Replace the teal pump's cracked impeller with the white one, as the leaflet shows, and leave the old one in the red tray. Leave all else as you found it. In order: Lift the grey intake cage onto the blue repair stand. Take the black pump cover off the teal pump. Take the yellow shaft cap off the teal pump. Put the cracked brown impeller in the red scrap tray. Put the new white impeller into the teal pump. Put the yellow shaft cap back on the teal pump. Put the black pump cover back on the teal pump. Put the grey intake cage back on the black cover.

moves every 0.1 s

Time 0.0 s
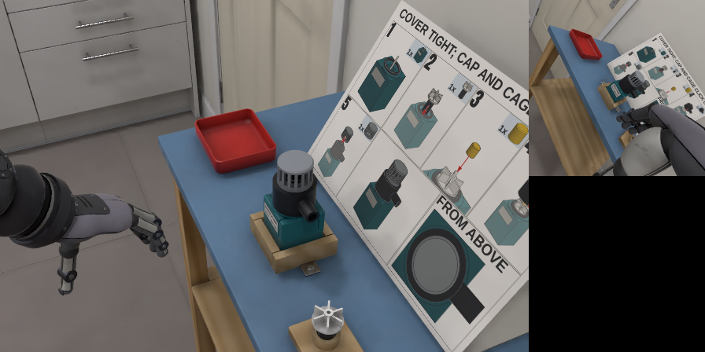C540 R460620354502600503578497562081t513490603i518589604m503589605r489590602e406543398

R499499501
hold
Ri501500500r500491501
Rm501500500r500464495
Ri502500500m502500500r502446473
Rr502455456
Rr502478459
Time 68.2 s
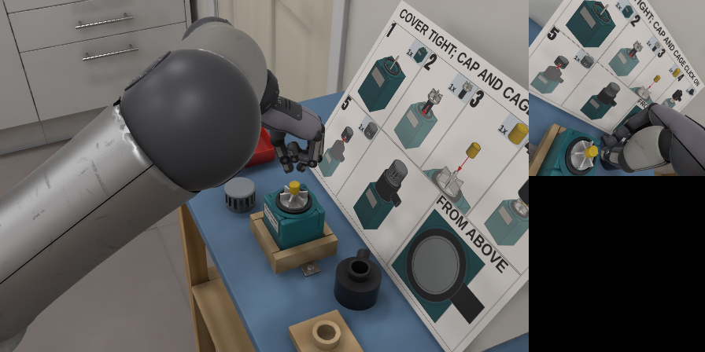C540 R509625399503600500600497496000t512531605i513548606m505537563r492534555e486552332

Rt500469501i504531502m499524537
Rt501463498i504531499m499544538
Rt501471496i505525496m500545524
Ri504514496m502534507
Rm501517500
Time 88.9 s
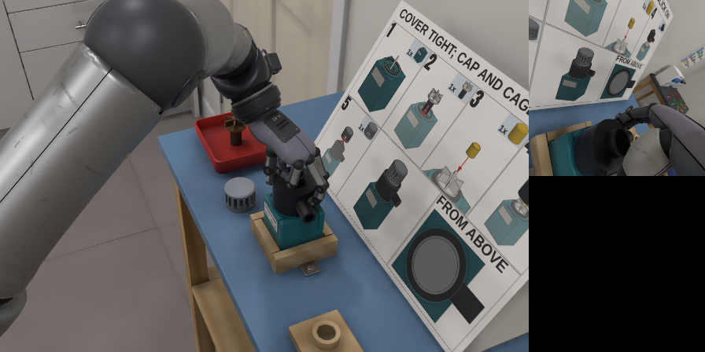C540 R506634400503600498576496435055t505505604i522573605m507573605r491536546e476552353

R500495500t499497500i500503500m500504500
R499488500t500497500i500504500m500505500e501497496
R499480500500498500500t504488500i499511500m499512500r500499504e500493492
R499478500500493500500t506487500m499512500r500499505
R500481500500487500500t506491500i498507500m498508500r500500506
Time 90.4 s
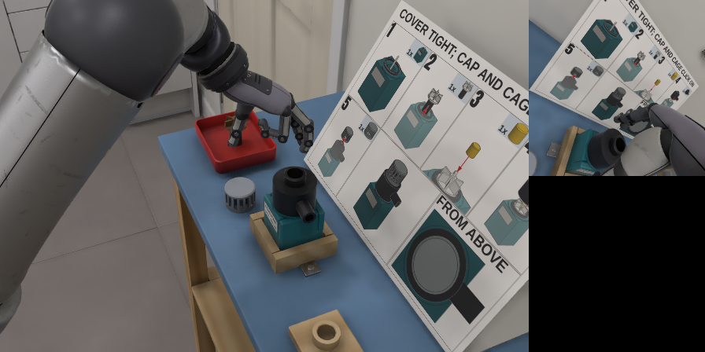C540 R499622409504600500600496494081t512492604i520585606m505587606r492534555e474544344

R474502526500479500500e500503507
R475507525501479500500
R477519522501479501500
R481530518500480501500
R487540512500484500500
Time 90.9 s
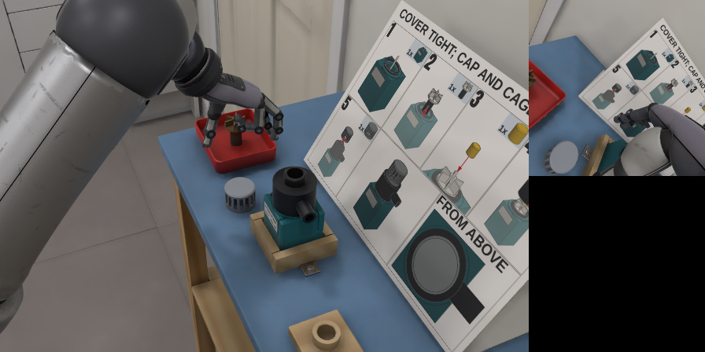C540 R491627418503600501598497522081t512492604i520585606m505587606r492534555e474546349

R492544506500488500500e507516514
R497541502501492500500
R499533500500494500500
R500520499
R499509499
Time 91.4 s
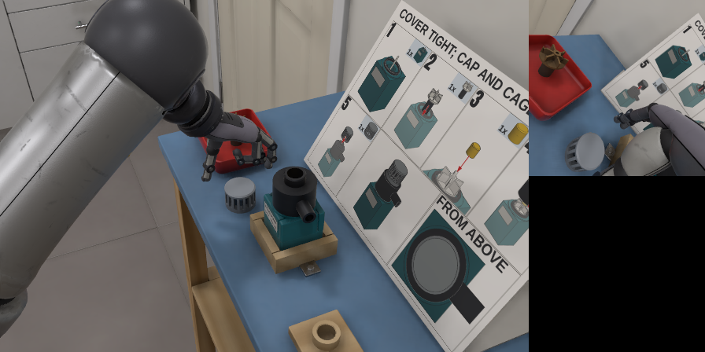C540 R490643419503600501594497535081t512492604i520585606m505587606r492534555e476552354

hold
hold
hold
R501509501t501506501i500499500m500497500
R502518503i500498500m500496500
R502526503t500506500i500498499
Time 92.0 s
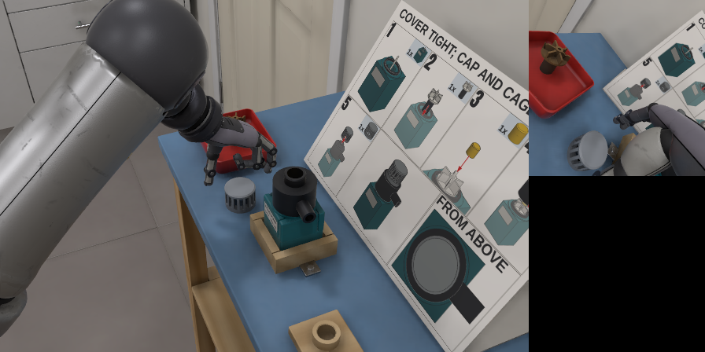C540 R490646419503600501594497535075t513496605i520582607m505585606r492534555e476553355

R501526502i500501499m500496500
R499522500m500496500
R499516499i500503498e504511505
R499509500501500500500t500505501i500506499m500499500e504507502
Rt501515501i499500500m500494500r500500498
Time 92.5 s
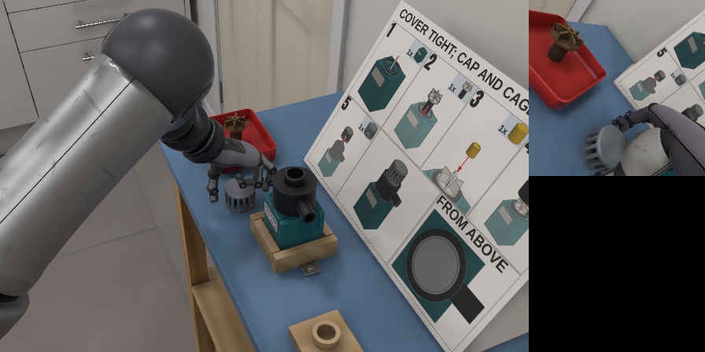C540 R491655420503600501594497535068t512499604i520580607m505580606r492534555e477558359

Rt500499500i500503498m500499500r499500500
hold
Rt500492499i501501498r500500501
Rt500500499i501494500m500498500
Rt500511500i500488500m500489500
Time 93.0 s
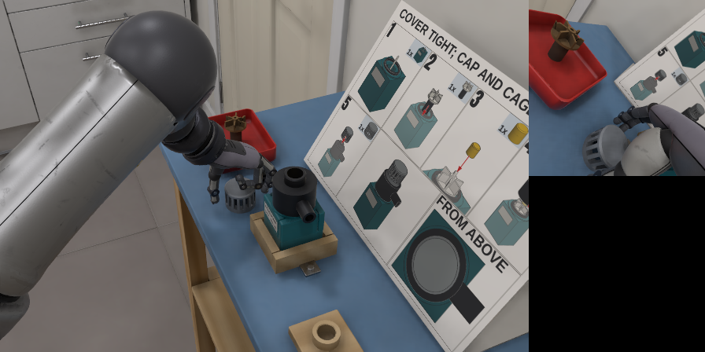C540 R491655420503600502594496535067t512500604i520580605m505578606r492534555e478559359

Rt500512500i500487500m500488500
Rt500512500i500489500m500488500
Rt500511500i500488500m500489500
Rt500499500i500495500m500499500
Rt501508499m500496498
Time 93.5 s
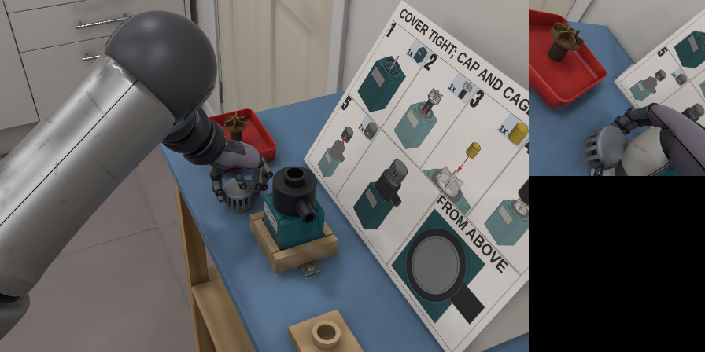C540 R491655420503600502594496535043t512510605i520565606m505565606r492534555e478559359

Rt502520497i499494499m500492497r500500498
Rt503531493i498489498m500487496
Ri498488498r500500497
Rt502530492i498485497m500484496
R499496500t502529492r500500498
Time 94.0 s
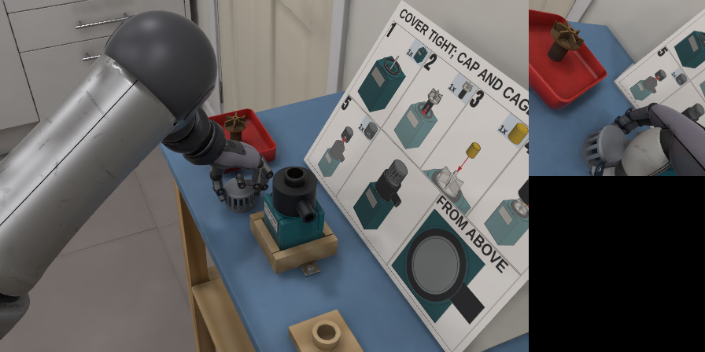C540 R491655420503600502594496535040t513513605i520566606m505565605r492534553e478559359

R499491500r500500498
R499482500
R500475500r500500498
R499465500
R499456500r500500498
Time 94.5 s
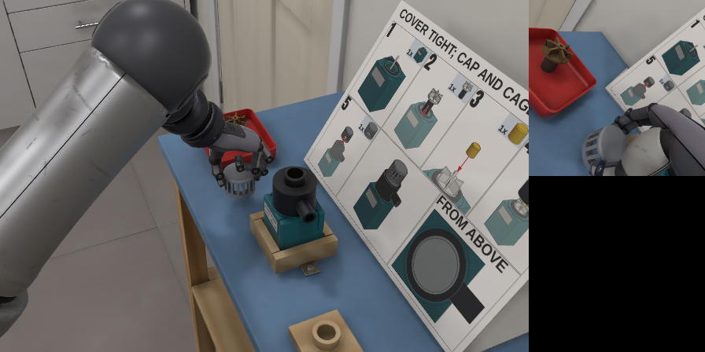C540 R491646420503600502594496535040t513513605i520566606m505565605r492534550e477554356

R499447500e496479478
R500441499e497479475
R505440495r500501498e498480472
R510443489e500482469
R522458477
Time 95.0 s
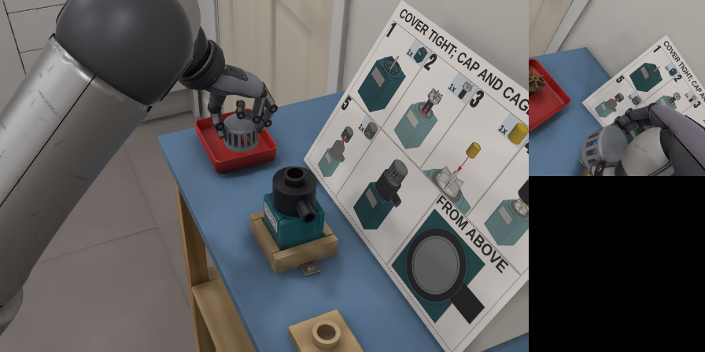C540 R493621418503600502594496535040t513513605i520566606m505565605r492535547e475545345

R532474466
R538489460t501529492i499485497r500501500
R538496460e514502459
R532502467e513505466
R524505474
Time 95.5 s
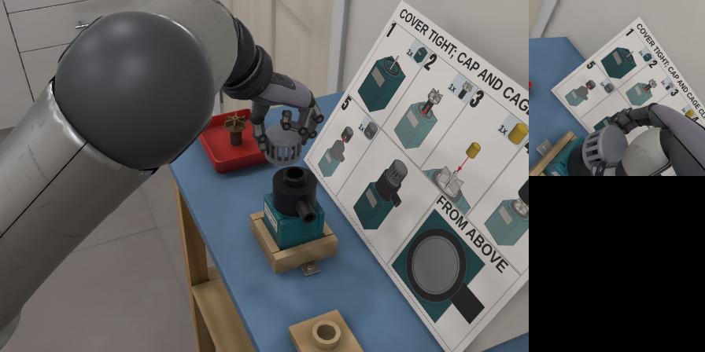C540 R508618402503600502594496535040t512513605i521565605m506565606r492536547e480544327

R514509484
R507509492
R502507498
hold
Rt504529492
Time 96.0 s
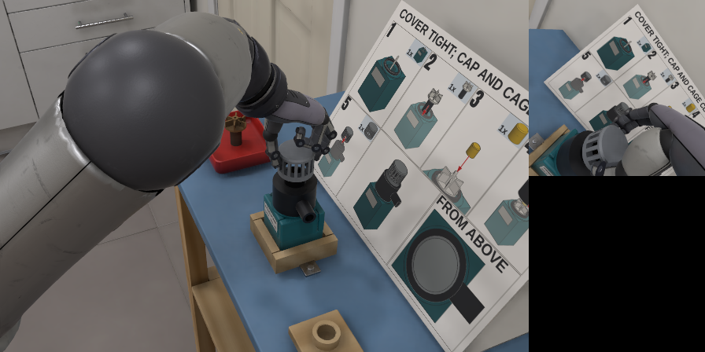C540 R510620399503600502594496535040t512513605i521565605m506565606r492536547e481545324

hold
hold
R499503501
R499507501
R499510502
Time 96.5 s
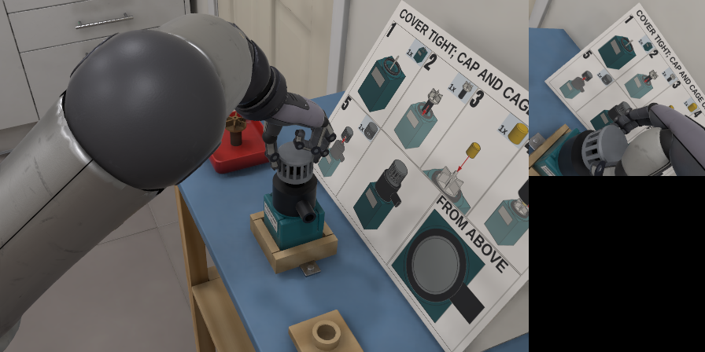C540 R510622399503600502594496535040t513513605i521565605m506565606r492536547e481545325

R499511501
R499509501
R499508501
R499507501
R499506501
